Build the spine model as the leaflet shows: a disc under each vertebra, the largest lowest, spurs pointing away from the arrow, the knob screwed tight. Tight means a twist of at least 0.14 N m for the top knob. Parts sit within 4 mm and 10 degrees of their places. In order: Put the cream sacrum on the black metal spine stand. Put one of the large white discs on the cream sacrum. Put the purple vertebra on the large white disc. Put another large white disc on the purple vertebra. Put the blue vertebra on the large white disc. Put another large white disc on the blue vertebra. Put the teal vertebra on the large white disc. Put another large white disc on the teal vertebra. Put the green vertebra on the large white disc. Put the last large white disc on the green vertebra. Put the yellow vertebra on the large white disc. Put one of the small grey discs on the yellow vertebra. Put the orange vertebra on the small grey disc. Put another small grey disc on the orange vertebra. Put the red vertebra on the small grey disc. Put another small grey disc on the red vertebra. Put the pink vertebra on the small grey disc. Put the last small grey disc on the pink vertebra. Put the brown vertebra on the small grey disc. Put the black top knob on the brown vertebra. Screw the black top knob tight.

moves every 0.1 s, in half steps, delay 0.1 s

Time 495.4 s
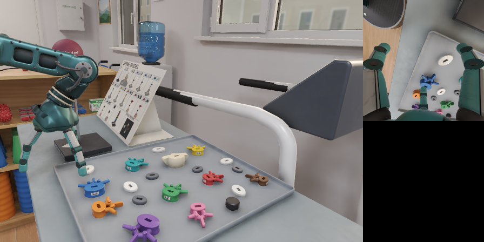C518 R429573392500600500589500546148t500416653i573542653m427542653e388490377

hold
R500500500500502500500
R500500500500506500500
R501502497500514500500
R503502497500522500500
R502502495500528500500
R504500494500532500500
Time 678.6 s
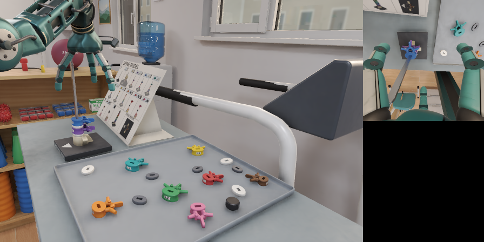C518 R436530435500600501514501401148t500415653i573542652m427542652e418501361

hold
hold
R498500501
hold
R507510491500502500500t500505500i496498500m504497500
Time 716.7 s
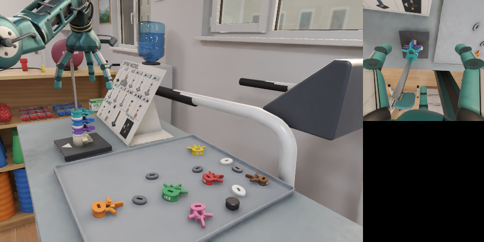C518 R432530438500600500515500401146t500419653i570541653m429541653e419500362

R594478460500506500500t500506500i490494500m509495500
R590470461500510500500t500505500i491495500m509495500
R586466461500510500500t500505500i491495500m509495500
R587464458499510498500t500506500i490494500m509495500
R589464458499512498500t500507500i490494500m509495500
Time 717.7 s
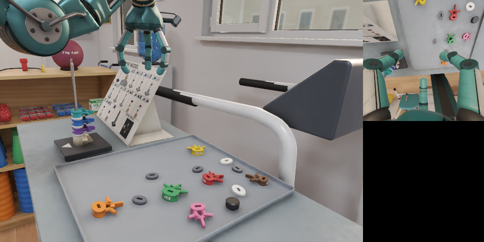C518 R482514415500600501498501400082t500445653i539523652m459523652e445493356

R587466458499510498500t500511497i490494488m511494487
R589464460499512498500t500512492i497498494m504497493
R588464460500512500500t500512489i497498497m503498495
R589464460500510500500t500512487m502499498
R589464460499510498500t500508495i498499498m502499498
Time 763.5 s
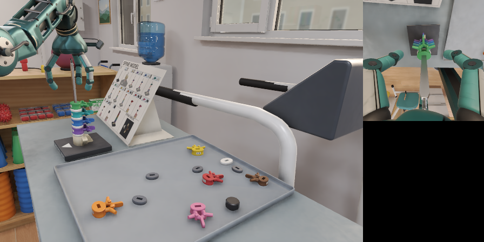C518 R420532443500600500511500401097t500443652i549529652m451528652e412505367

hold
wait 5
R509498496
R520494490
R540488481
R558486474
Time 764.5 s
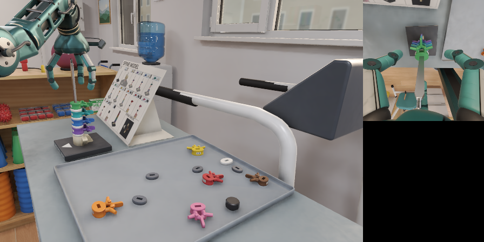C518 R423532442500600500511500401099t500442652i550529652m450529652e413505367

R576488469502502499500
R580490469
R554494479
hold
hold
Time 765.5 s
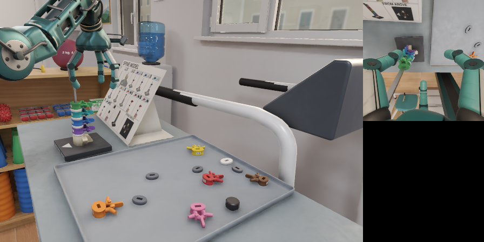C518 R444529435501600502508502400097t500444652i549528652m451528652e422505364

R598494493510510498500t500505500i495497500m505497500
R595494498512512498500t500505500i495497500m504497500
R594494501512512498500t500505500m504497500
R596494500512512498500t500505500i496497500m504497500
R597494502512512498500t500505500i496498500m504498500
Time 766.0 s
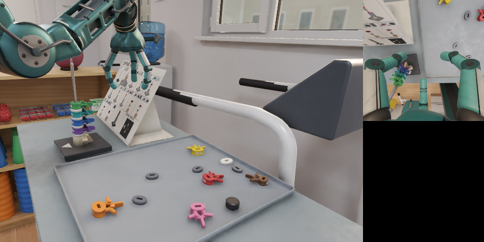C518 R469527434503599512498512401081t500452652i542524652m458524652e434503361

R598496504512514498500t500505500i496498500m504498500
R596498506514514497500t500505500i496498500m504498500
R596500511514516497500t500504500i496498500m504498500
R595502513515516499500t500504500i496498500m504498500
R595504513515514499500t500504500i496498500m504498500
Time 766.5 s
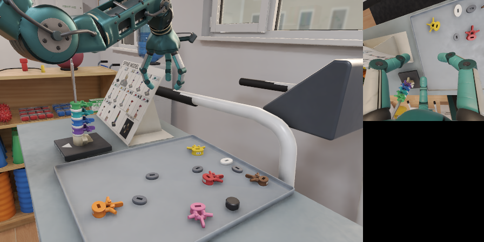C518 R495527436507597522486523404068t500459652i537521652m463521652e445497360

R595504513515514499500t500504500i496498500m504498500
R586504512513514499500t500504500i496498500m504498500
R573502511511512500500t500504500i496498500m504498500
R550502509508508499500t500504500i496498500m504498500
R530500506506504498500t500504500i496498500m504498500
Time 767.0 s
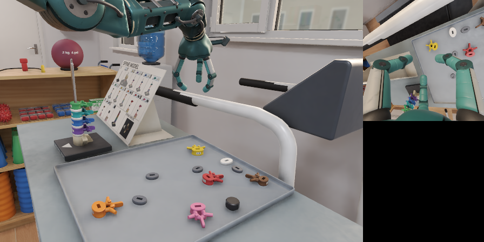C518 R517528439509595531474533409055t500465652i532518652m468518652e457483361

R512500504504502499500t500504500i496498500m504498500
Rt500504500i496498500m504498500
Rt500504500i496498500m504498500
Rt500504500i496498500m504498500
Rt500504500i496498500m504498500
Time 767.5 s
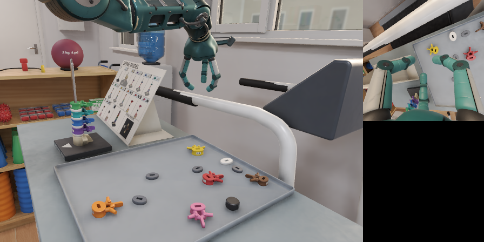C518 R520528440510594533473535410043t500471652i526515652m474515652e460479361

R500504500t500504500i496498500m504498500
R500510500t500504500i496498500m504498500e500508500
R500520500t500504500i496498500m504498500e500522500
R500532500t500504500i496498500m504498500e500536500
R500544500t500504500i496498500m504498500e500542500
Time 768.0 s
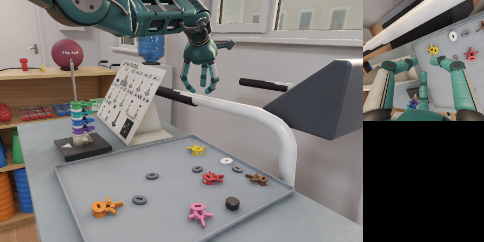C518 R520531440510594533473535410030t500477652i521512652m479512652e460481361

R500554500t500504500i496498500m504498500e500542500
R500552500t500504500i496498500m504498500e500540500
R500542500t500504500i496498500m504498500e500538500
R500534500t500504500i496498500m504498500e500538500
R500538500t500504500i496498500m504498500e500538500
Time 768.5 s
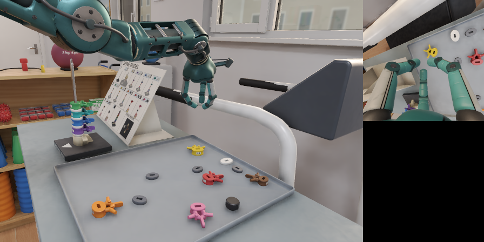C518 R520544440510594533473535410018t500484652i516509652m485509652e460492361

R500538500t500504500i496498500m504497500e500540500
R500540500t500504500i496497500m504497500e500540500
R500540500t500501500i498499499m502499499e500540500
R500542500t500504498i494496497m506497497e500540500
R500540500t500508496i490494494m510494494e500540500
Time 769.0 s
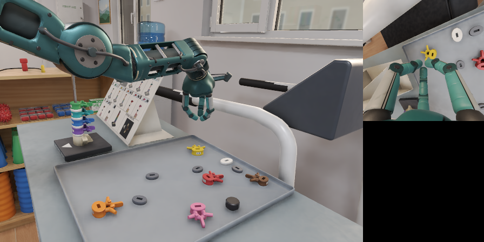C518 R520554440510594533473535410007t500488652i510506652m490506652e460502361

R500538500t500511495i486492492m514492492e500540500
R500536500t500497501i502501501m498501501e500540500
R500540500t500501499i497498498m503498498e500540500
R500540500t500506497i491495495m509495495e500540500
R500538500t500511495i487492492m513492492e500540500
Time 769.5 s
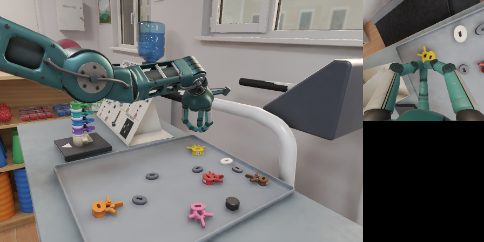C518 R520565440510594533473535410000t500491651i507504650m493504650e460513361

R500538500e500540500
R500534500t500497502i503502502m497502502e500540500
R500524500t500501500i497498499m503498499e500538500
R500510500t500498501i502501501m498501501
Rt500499501i501501501m499501501
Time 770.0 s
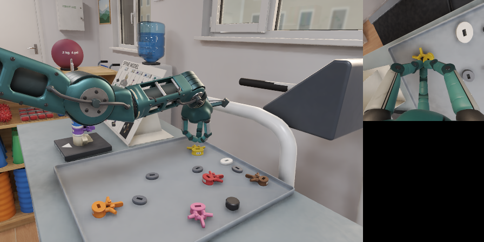C518 R520573440510594533473535410000t500491652i507504651m493504651e460523361

hold
hold
hold
hold
hold
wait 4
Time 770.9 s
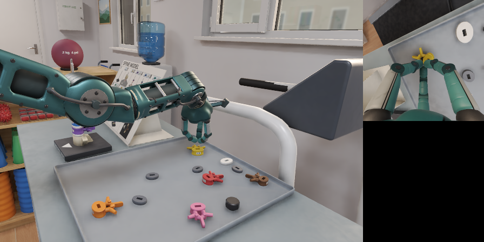C518 R520573440510594533473535410003t500490653i509505652m491505652e460524361

R500504500
R502510499
R502512499
R502510499
R499510498
R499512498
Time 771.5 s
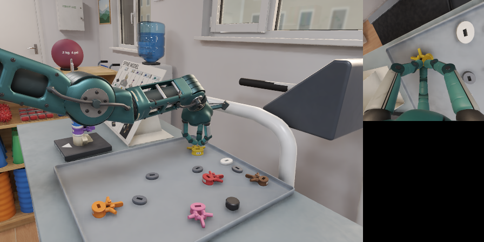C518 R520575439510594533473535410003t500490653i509505652m491505652e460524361

R501512497
R502512499
R502510499
R500510500
hold
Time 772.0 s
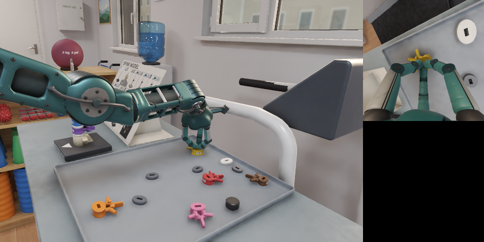C518 R520578439510594533473535410003t500490653i509505652m491505652e460523361

R500502500
hold
hold
Ri501501501
R500504500
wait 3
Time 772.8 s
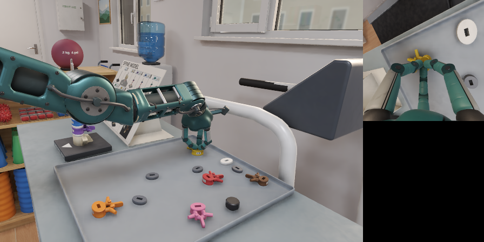C518 R521579439511594533473535410002t500490653i508504652m491505652e460523361

R498506501i502501502
hold
Ri503502502m499500501
hold
hold
Ri504502502
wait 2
R499506498i504503502
R497506497498500501500
R494506496496500501500i505503502
R486506492494500502500
R481506488494500502500m498501500
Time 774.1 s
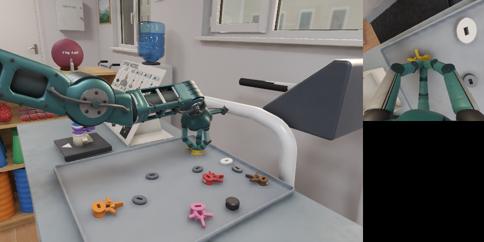C518 R520579439510594532473534410003t500490653i508505652m492505652e460524361

R477506485493500503500
R475506486491500504500
R473506487491500504500
R473506485491500504500
R473506485489500504500
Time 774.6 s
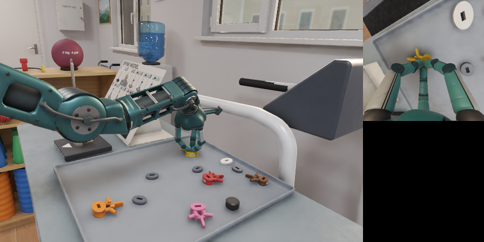C518 R514579435509596526472527408005t500490653i510506652m491505652e456531359

R473506485489500506500i503502502
R473506485491500505500m500500501
R473506485491500504500
R473506485489500504500
R473506485489500504500i502501502
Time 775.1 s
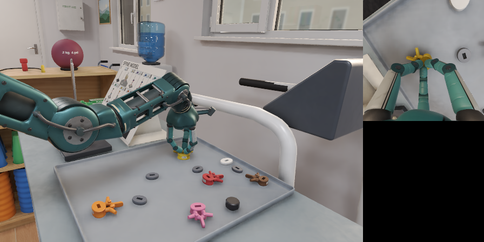C518 R508579431506598518472519406005t500490653i510506653m491505653e452536359

R475506484491498504500
R475506486491498504500
R483506489i502501501
hold
hold
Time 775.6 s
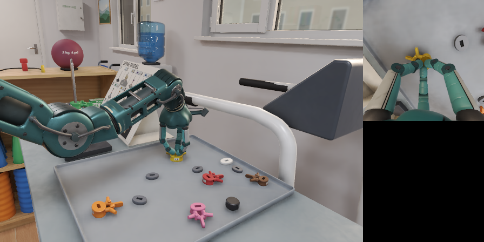C518 R502579428504599512472513405005t500490653i509505653m491505653e450539358

Ri502501501
R497506499i501501501m500500499
R489506493494500502500
R478506487493500503500
R473506485491500504500i502501501
R473506485491500504500
R475504484491500504500m500500501
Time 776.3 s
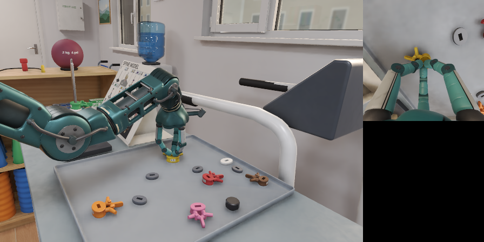C518 R499579425503600508472508404004t500490653i508505653m491505652e448540358

R475504484491500504500
R475506484493500503500
R473504485494500502500
R472504483
R472504483
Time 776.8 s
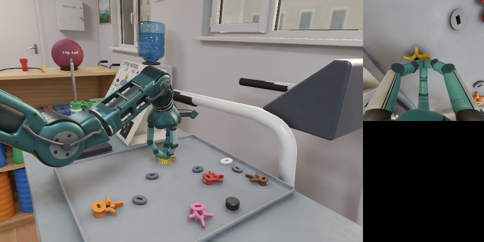C518 R493579421501600501472502404003t500490653i509505653m491505652e445543358

R475506484
R475504484499500503500
R474504482
R474504482
R474506482i502501500
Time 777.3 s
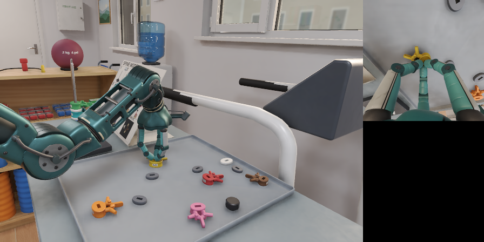C518 R486579417501600501471501404004t500490653i509505653m491505653e441548354

R474504482
R472504483
R475504484m499501500
R475504484
R474504482m498501500
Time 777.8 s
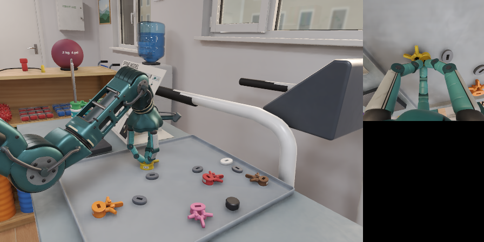C518 R480579413501600501471501404004t500490652i510506652m492505652e437553351

R472504483m499500500
R474504482i500500501
R475504484
R475504484t500499500
R475504486i500500501
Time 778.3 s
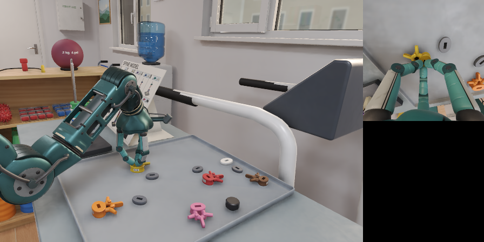C518 R473579408501600501471501404004t500490652i509505652m491505652e433557348

R478504487
R484504491
R491504493
Ri502501501
R497504499
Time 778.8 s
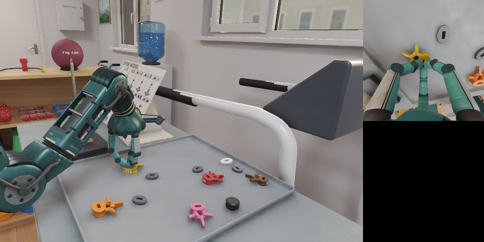C518 R469579406501600501472501404004t500489652i508505652m491505652e430559346

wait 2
R500500500t500501500i503502501
R503492501
R508482503
R522464507500502500500i501500500
R536450510500504500500i499499499
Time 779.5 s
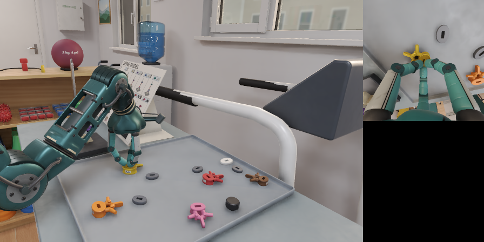C518 R469577406500600500471501404005t500490652i510506653m491505652e431558347

R556444517502506499500t500499500
R572450522503508497500
R584458524507508495500
R588466524511508494500
R592470523512508493500
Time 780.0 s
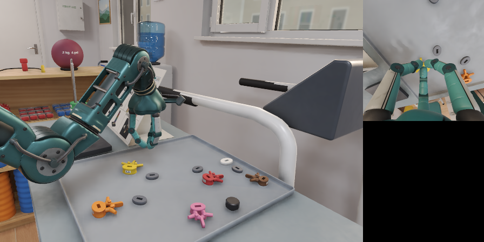C518 R485565410502600503466503406005t500489652i510506652m491505652e442548354

R591472521512510491500
R591476521514510491500
R590478523514510492500
R592482523514510492500
R592486523516510492500
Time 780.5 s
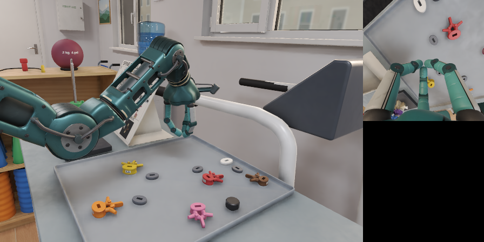C518 R509558417508599513459515410005t500489652i510506652m491505652e454537356

R595488524518512491500
R592490523518512491500
R583490522516510492500
R571492518514510492500
R551494515511508494500
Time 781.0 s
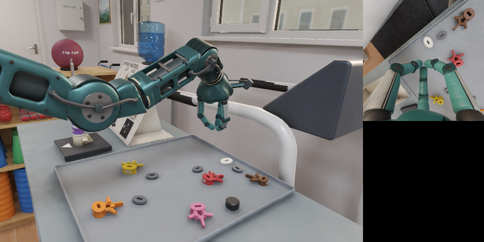C518 R531555422515596524452528417005t500489652i510506652m491505652e465522356

R531498509507504495500
R515498505
R505500502
R501500502502500499500
hold
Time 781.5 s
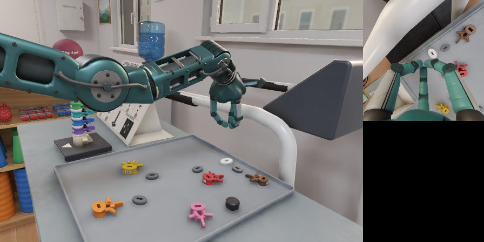C518 R542554425519594529450535421005t500489652i510506652m491505652e468515357

hold
hold
R500508500e500508500
R500524500e500522500
R500540500e500536500
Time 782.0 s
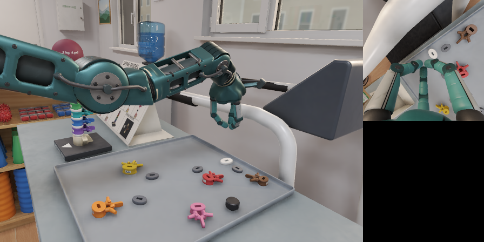C518 R542555425520593530450536421005t500489652i510506652m491505652e468516356

R500552500e500544500
R500550500e500544500
R500542500e500542500
R500538500e500540500
R500538500e500538500
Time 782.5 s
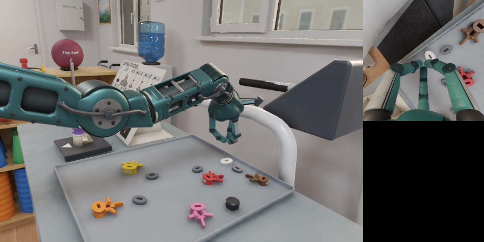C518 R542567425519593530450536421005t500489652i510506652m491505652e468527356

R500538500e500538500
R500536500e500538500
R500528500e501536502
R500514500e501524502
hold
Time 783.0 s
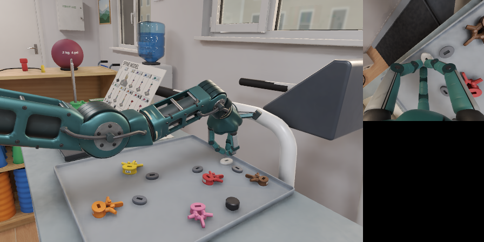C518 R542576425519593530450536421005t500489652i510506652m491505652e468537356

hold
hold
hold
hold
hold
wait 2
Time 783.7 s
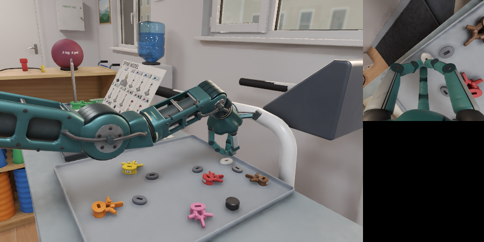C518 R542576425520593530450536421005t500489652i510506652m491505652e468538356

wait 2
R500504500
R500510500
R500512500499500498500
R501512502
R501512502499502498500
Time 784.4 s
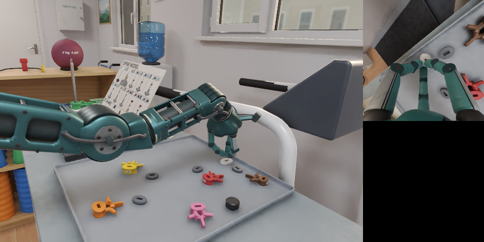C518 R542578425520593529450536421005t500489652i510506652m491505652e468538356

R501512502
R500512500497500499500
R500510500
R500506500
R500504500
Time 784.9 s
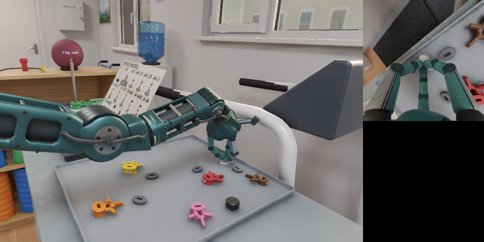C518 R542581425521594528450535421005t500489652i510506652m491505652e467539357

hold
hold
hold
R500502500
R500504500
hold
R500506500
hold
Ri499500501m500500501
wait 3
Rm499501501
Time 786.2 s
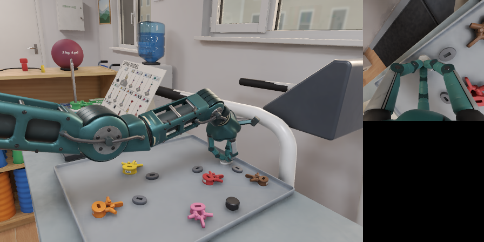C518 R542581425521594528450535421003t500489652i508505652m492504652e467539357

hold
Ri502501500m498501501
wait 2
Ri502501501
R498506501m497502502
R492506501498498501500
R485506501496494501500
R480506503495492504500
R478506504493490505500i502501501m496502502
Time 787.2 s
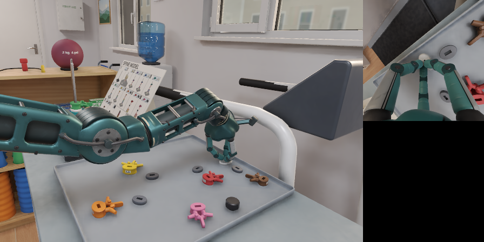C518 R540581425520594528452534419003t500489652i509505652m493504652e467540357

R476506505493490505500m495503502
R475506503493490505500
R474506504493490505500
R474506504493488503500m495503503
R474506506493488503500i500500501
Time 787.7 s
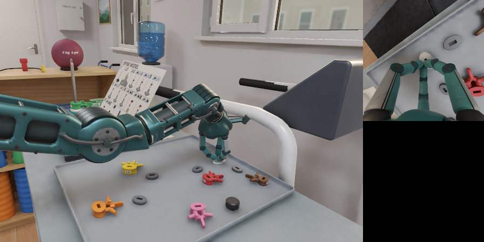C518 R534581426515596524458528413004t500489652i510506653m492505652e466540358

R474506506491490505500m494503503
R474506504491490505500
R474506504493490503500
R474506504493490503500i499500499m494504503
R472506504493490505500
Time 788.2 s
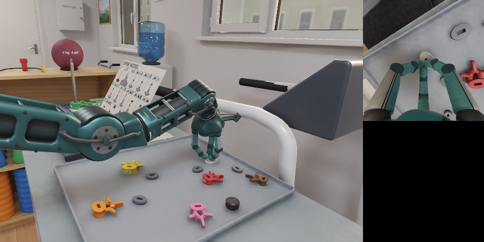C518 R527581427511598519466521408004t500489652i510506654m492504652e465540360

R472506504493488505500
R474506506493488503500m493504503
R474506506493490503500m493504504
R474506504493490503500
R474506504493490503500
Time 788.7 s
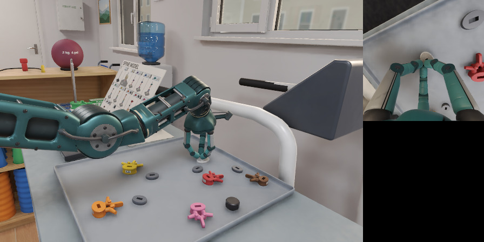C518 R521581428507599514475515404004t500489652i509505653m491505652e463540361

R472508504491490504500
R472506504491490504500
R474506504493490503500
R474506504493488503500
R474506506493488503500
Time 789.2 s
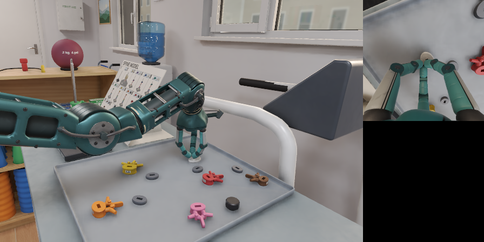C518 R515581429504600508482509402004t500489652i509505653m491505653e461539364

R474506506494490502500
R477506502496492501500
R481506501498492501500
R485506501
Rm495503502
